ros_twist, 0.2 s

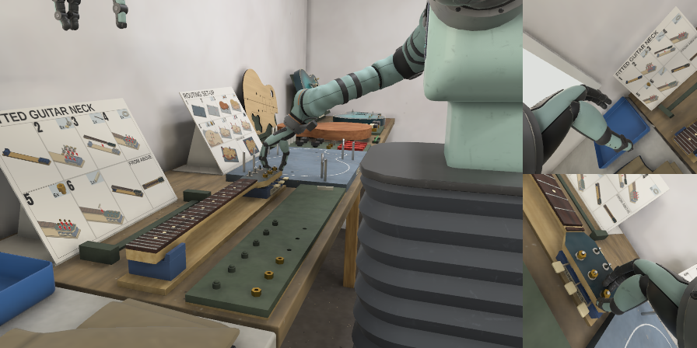R 438 -363 57, -1 -1 -100, 96 29 -1, 20, tips 12 23 104, 20 56 105, 5 56 105. L 501 254 390, 1 0 -100, -100 0 -1, 70, tips 12 2 105, 18 -80 105, 3 -81 105. Base. Camera 77 774 329, 32 -92 -24, -94 -33 0

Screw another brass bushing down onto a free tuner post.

right_twist: {linear: {x: 0.001, y: -0.008, z: -0.001}, angular: {x: -0.02, y: 0.00, z: 1.55}}
right_gripper: {position: 0.021}
right_thumb: {thumb_x: 0.000, thumb_y: 0.000, thumb_z: 0.000}
right_index: {index_x: 0.000, index_y: 0.000, index_z: 0.000}
right_middle: {middle_x: 0.005, middle_y: 0.000, middle_z: 0.000}
left_twist: {linear: {x: 0.002, y: -0.001, z: -0.001}, angular: {x: 0.00, y: 0.00, z: 0.00}}
left_gripper: {position: 0.070}
left_thumb: {thumb_x: 0.000, thumb_y: 0.000, thumb_z: 0.000}
left_index: {index_x: 0.000, index_y: 0.000, index_z: 0.000}
left_middle: {middle_x: 0.000, middle_y: 0.000, middle_z: 0.000}
cmd_vel: {linear: {x: 0.000, y: 0.000}, angular: {z: 0.00}}
